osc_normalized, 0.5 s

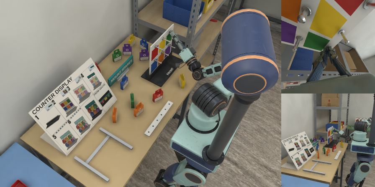R 418 -438 1053, 86 -37 36, 2 72 69, 6. Base. Camera -75 672 2018, 34 -52 -79, -84 -55 0

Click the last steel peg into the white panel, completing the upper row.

[-0.003, 0.010, 0.010, 0.384, -0.012, 0.006, 1.00, 0.000, 0.000, 0.000]
